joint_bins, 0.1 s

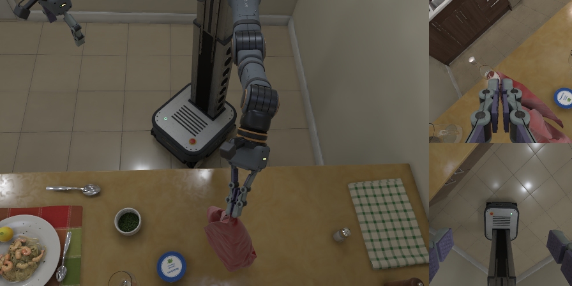R joints 106 -23 11 7 -115 25, 609 27 527, 0 0 -100, 0 -100 0, 106. L joints 81 43 42 15 -70 -37, 681 689 558, 71 40 -58, 18 -90 -40, 2. Torso joints 930. Camera 918 759 1295, -39 -24 -89, -66 75 8

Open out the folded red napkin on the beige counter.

128 128 128 128 128 128 255 136 125 115 123 138 126 10 128
